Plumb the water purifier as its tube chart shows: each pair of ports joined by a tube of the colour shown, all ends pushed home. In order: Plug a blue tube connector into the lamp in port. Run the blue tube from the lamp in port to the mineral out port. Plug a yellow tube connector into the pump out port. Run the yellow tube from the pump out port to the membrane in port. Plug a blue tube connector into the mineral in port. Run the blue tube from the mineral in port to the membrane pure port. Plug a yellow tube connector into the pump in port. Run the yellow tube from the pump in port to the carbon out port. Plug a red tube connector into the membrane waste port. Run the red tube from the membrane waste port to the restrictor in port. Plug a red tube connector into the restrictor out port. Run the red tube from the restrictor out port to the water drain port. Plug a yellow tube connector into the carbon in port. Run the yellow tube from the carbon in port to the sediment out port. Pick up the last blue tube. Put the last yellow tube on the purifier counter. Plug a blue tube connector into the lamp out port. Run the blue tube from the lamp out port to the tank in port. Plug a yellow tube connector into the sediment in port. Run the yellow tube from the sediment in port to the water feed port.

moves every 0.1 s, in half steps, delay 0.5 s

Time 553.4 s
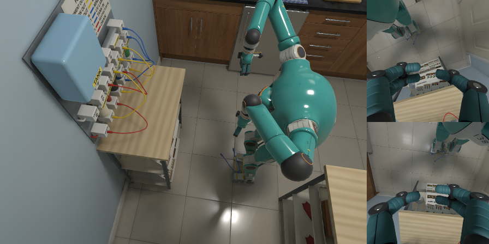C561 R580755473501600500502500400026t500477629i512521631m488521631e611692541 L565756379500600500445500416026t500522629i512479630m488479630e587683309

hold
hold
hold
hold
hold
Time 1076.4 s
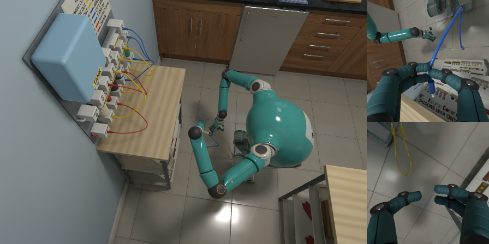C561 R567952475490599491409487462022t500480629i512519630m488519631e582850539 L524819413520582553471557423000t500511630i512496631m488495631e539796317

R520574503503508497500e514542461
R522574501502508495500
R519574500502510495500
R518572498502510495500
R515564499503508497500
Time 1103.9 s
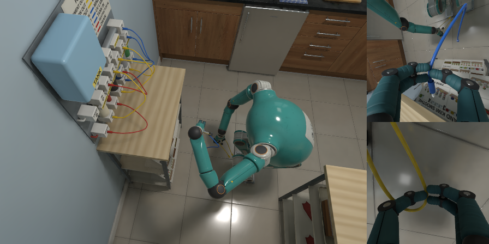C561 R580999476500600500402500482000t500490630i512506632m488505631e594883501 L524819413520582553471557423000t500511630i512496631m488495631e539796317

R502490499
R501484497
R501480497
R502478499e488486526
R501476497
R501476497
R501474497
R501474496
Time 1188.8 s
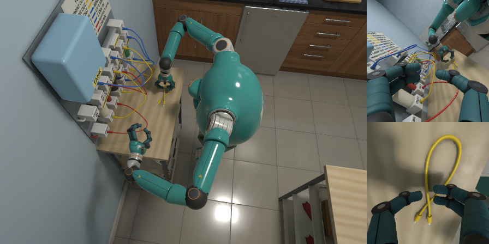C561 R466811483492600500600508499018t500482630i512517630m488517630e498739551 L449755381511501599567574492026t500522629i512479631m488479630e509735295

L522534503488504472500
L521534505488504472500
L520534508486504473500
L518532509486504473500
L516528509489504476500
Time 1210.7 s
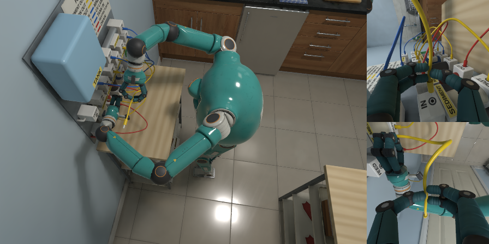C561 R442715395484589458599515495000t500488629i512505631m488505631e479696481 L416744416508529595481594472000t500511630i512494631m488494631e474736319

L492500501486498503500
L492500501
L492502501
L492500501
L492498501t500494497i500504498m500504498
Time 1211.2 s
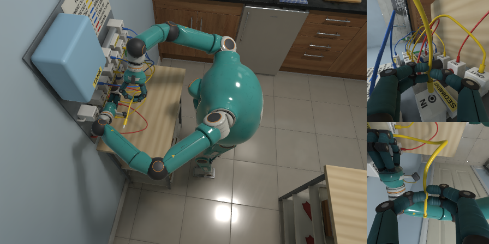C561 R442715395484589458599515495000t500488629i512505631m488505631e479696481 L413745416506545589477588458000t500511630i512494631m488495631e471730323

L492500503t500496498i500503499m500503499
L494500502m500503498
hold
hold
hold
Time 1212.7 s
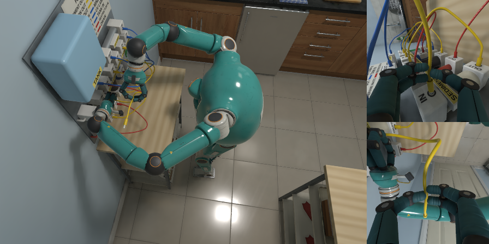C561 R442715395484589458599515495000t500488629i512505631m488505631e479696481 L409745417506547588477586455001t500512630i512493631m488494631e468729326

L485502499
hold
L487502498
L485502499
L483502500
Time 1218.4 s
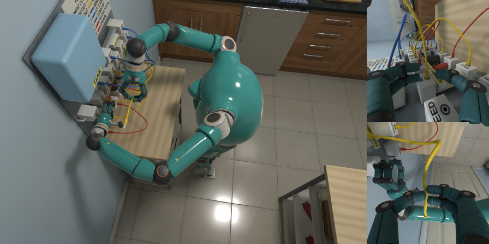C561 R442715395484589458599515495000t500488629i512505631m488505631e479696481 L411740398505533594487594468027t500522630i512479630m488479631e477732315

L510504456519492487500
R500500500499504498500e503492503 L513506457519490487500
R499500503499510496500 L514504457519490487500
R497500503501516496500 L516506456519490487500
R497502503500520494500 L517504458519490489500
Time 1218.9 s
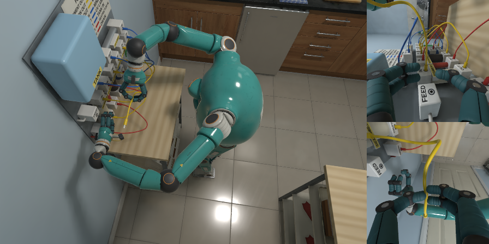C561 R442715395484589458599515495000t500488629i512505631m488505631e479696481 L412740385501516599500599484026t500522630i512479630m488479631e485735309

R497504503498524494500 L516504462516492490500
R495506504497526492500 L513504470514494491500
R495508504499526492500 L510502480510496492500
R495508504499526492500 L505502485507496495500
R496508501499526492500 L504502492
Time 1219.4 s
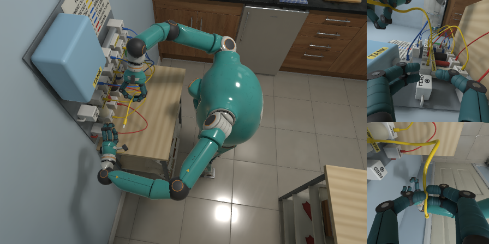C561 R442715395483590459598512486000t500488629i512505631m488505631e480694481 L416741373493499600513599502026t500522630i512479630m488479631e495737302

R496510501499528492500
R496512501499526492500
R494512502499526490500
R494512502500526489500 L500500500
R496514501500526489500
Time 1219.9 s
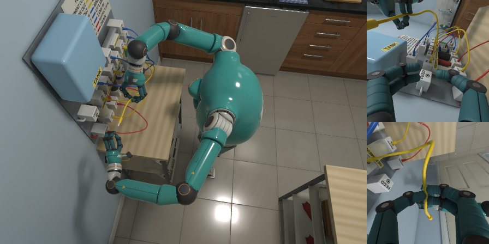C561 R441717396480590462592505462000t500488629i512505631m488505631e480694481 L418741366487489599519597513026t500522630i512479630m488479631e500737299

R496516501500524487500e502498493
R497518503500524487500
R494518502500524487500
R494522502502524487500
R494524502502524487500
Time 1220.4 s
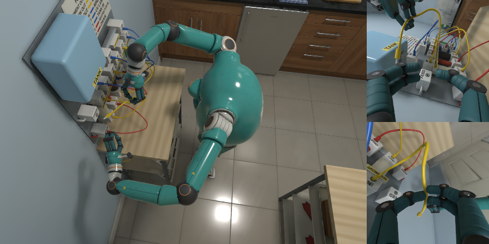C561 R439721397479592467580497440000t500488629i512505631m488505631e480694479 L419741366487489599519597513026t500522630i512479630m488479631e500737299

R496524499500524487500
R496522501500520489500
R496518501501516491500
R498512501500512494500
R500510500499508496500
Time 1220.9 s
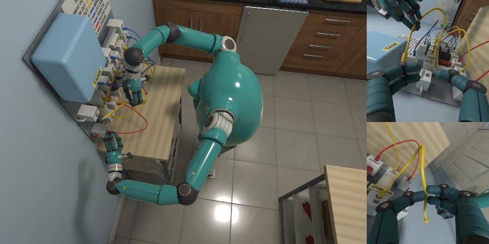C561 R438726397484595472562488423000t500488629i512505631m488505631e480696476 L419741366487489599519597513026t500522630i512479630m488479631e500737299

hold
hold
hold
hold
hold
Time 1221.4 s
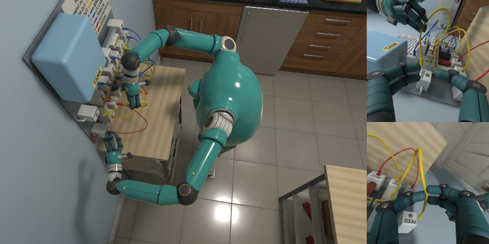C561 R437731398488596474548483414000t500488629i512505631m488505631e479698475 L419741366487489599519597513026t500522630i512479630m488479631e500737299

hold
L501496508499498498500
L502492516501496496500m500501500
L504486522501494496500i500501500
L503484527501494496500
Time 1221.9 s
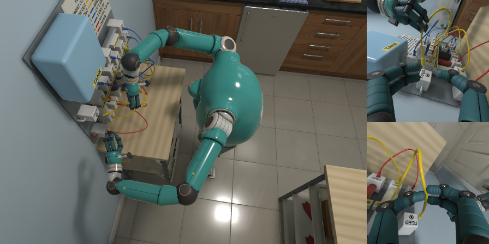C561 R437732398488596474547482414000t500488629i512505631m488505631e479698475 L419741366487489599519597513026t500522630i512479630m488479631e500737299

L503484533500492494500
L503484537499490492500
L501484538500490494500t500499500
L499486539500490494500
L497488539500490494500
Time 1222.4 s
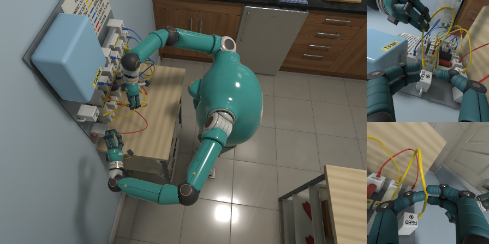C561 R437732398488596474547483414000t500488629i512505631m488505631e479698475 L419739370483490598521597514026t500522630i512479630m488480631e501734299

L495492540500492494500
L493494541
L491496539499498498500
L487496534
L488498527500498500500
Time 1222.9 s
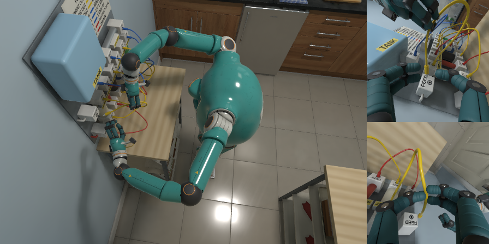C561 R437732398488596474547483414000t500488629i512505631m488505631e479698475 L419735381474491596526595516025t500522630i512480630m488480631e503730298

L492500520
L495500515
hold
L498500501
hold
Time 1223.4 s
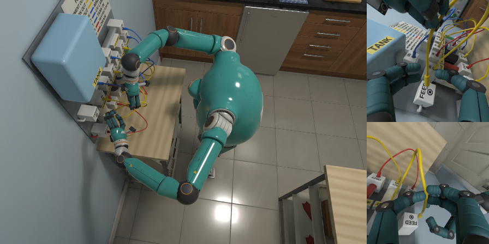C561 R437732398488596474547483414000t500488629i512505631m488505631e479698475 L416734391471492595528595516025t500521630i512480630m488480631e499733300

hold
L501500502t500496500i500504500m500504500
L499500503t500495500i500505500m500505500
Lm500505500
Lt500497500i500505500m500505500
Lt500497500i500505500m500505500
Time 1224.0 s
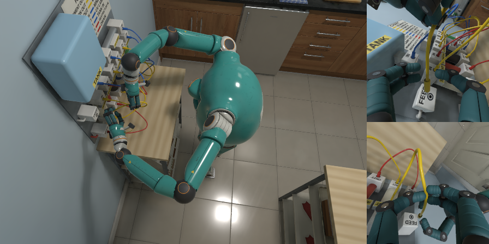C561 R437732398488596474547483414000t500488629i512505631m488505631e479698475 L415734393470492595528595516025t500521630i512480630m488480631e497734301

Lt500497500i500505500m500505500
Lt500497500i500505500m500505500
Lt500496500i500505500m500505500
Lt500496500i500505500m500505500
Lt500496500i500505500m500505500
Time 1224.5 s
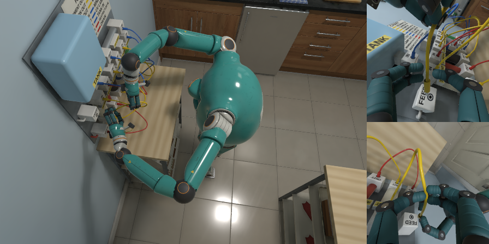C561 R437732398488596474547483414000t500488629i512505631m488505631e479698475 L415734394470492595528595516013t500516630i512486630m488486631e497734301

Lt500495499i500505499m500506499
Lt500499499i500506499m500506499
Li500506499m500507499
Lt500496497i500503498m500503498
Lt500493496i500504497m500504497
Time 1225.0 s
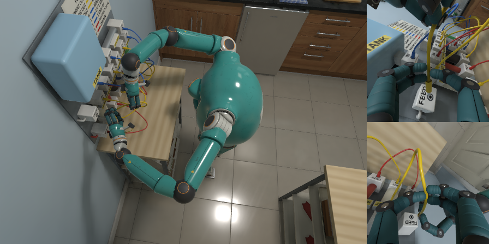C561 R437732398488596474547483414000t500488629i512505631m488505631e479698475 L415734394470492595528595516003t500512631i512491631m488492632e497734301

Lt500490495i500505496m500505496
Li500506496m500506496
hold
Lt500492495
hold
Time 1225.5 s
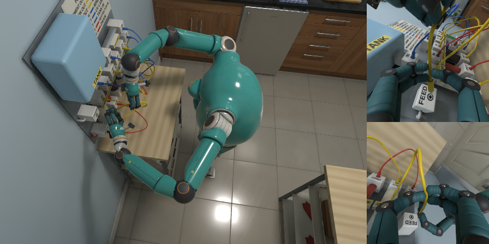C561 R437732398488596474547483414000t500488629i512505631m488505631e479698475 L415734394470492595528595516002t500513631i512493632m488495632e497734301

hold
hold
hold
hold
hold
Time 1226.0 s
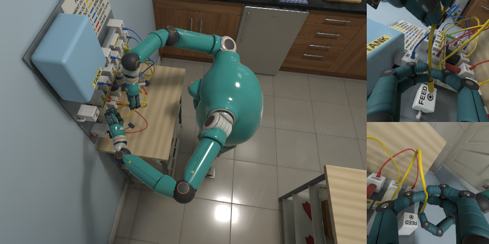C561 R437732398488596474547483414000t500488629i512505631m488505631e479698475 L415734394470492595528595516000t500511630i512493631m488495632e497734301

Rt500505497i500496498m500496498
Rt500502499i500502499m500502499
Rt500497500i500508500m500508500
Rt500496500i500509500m500509500
Rt500495500i500508500m500509500
Rm500505500
Rt500499500i500502500m500502500
hold
Rt500494500i500505500m500505500
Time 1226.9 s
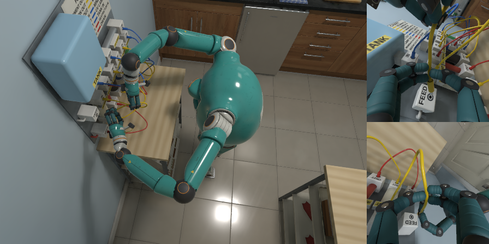C561 R437732398488596474547483414005t500487629i512510630m488509630e479698475 L415734394470492595528595516000t500511630i512494631m488495632e497734301

hold
Rt500495500i500505500m500505500
hold
hold
hold
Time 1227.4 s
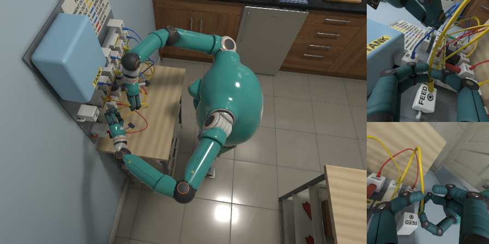C561 R437732398488596474547483414015t500483629i512516631m488516631e479698475 L415734394470492595528595516000t500511630i512494631m488495631e497734301

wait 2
R500494500
R501482502
R502468506500502500500
R506458511498502501500
R511454519497502503500
R519454529495504504500e508470540
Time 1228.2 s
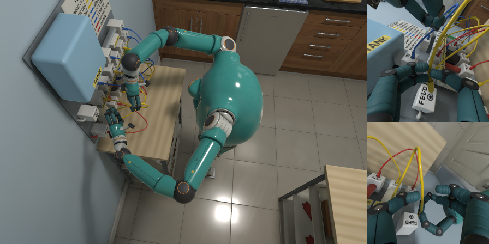C561 R437731398488596474547483414026t500478629i512521631m488521631e479698475 L415734394470492595528595516000t500511630i512494631m488495631e497734301

R526460537495506504500t500499500i500501500m500501500
R534468541495506504500
R536474542495506504500 L500504500500502500500
R539478544495506504500m500501500 L498504501497504503500
R541484545494506502500t500499500i500501500m500501500 L497502499496506506500
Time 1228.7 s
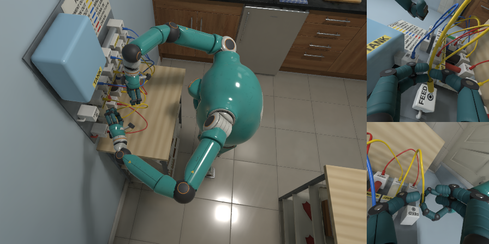C561 R440720402485595472546481413026t500478629i512521631m488521631e481692480 L415734394470492595528595517000t500511630i512494631m488495631e497734301

R540488547494506502500 L497504499494508508500
R541492549494508502500t500498500i500502500m500501500e515492567 L497508499491508512500
R539498550494508502500m500501500 L496508499489510512500
R539500550494508502500m500502500 L496508499491512512500
R538498552496508501500 L496508499491512512500
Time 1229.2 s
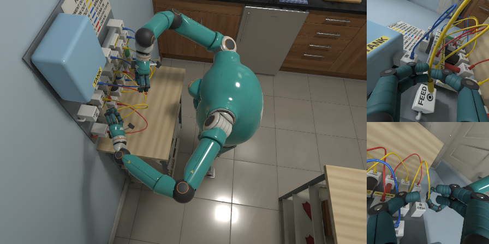C561 R450713413479593468541479411028t500477629i512522631m488522631e483688498 L415734394473493596526595514000t500511630i512494631m488495631e496734301

R538502552497508499500t500499501i500501500 L497510499489510512500
R537502551497508499500 L497508497490510514500
R538504552497510499500t500499500i500502500m500501500e531498557 L495508498490512514500
R536504553497510499500t500499500i500501500 L496510499489512512500
R536504553497508499500t500499500i500501500m500501500 L497508499491512512500
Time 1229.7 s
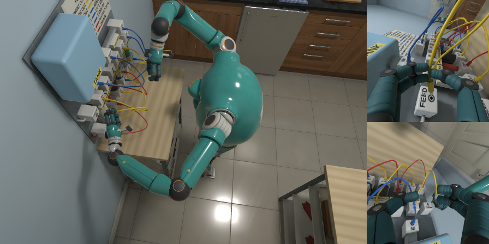C561 R461712427474590465535475410032t500475629i512524631m488524631e488688516 L414737394483499599516599504000t500511630i512494631m488495631e492736304

R537506551498508501500t500499500m500501500 L497506499492512513500
R535508551498508501500t500498500i500501500m500502500 L496510499489510512500
R535510551497508499500 L496510499489510512500
R535512551497508499500i500502500 L496508499489512512500
R533512552496510499500e552510552 L496508499491512512500
